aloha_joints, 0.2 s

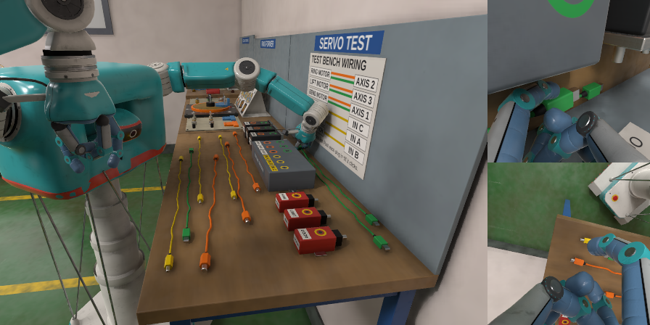R joints 79 76 -42 116 -70 111 153, 377 -302 1088, 0 0 -100, 0 100 0, 0, tips 0 26 79, 32 0 123, 0 32 123, 15 0 93. L joints 89 50 -123 49 98 -87 2, 516 555 869, -34 57 -75, -90 5 44, 0, tips 0 -25 80, 21 0 126, 0 -17 127, 15 0 94. Torso joints 405. Base. Camera 721 -563 1256, -35 85 -39, 93 38 0
[1.552, 0.868, -2.140, 0.849, 1.707, -1.523, 0.031, 0.00, 0.000, -0.025, 0.080, 0.021, 0.000, 0.126, 0.000, -0.017, 0.127, 0.015, 0.000, 0.094, 1.371, 1.322, -0.735, 2.026, -1.221, 1.929, 2.671, 0.00, 0.000, 0.026, 0.079, 0.032, 0.000, 0.123, 0.000, 0.032, 0.123, 0.015, 0.000, 0.093, 0.405, 0.000, 0.000, 0.000]

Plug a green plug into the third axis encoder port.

[1.585, 0.892, -2.135, 0.877, 1.700, -1.549, 0.029, 0.00, 0.000, -0.023, 0.085, 0.011, 0.000, 0.123, 0.000, -0.004, 0.122, 0.019, 0.000, 0.086, 1.371, 1.322, -0.735, 2.026, -1.221, 1.929, 2.672, 0.00, 0.000, 0.023, 0.084, 0.032, 0.000, 0.123, 0.000, 0.032, 0.123, 0.018, 0.000, 0.085, 0.405, 0.000, 0.000, 0.000]
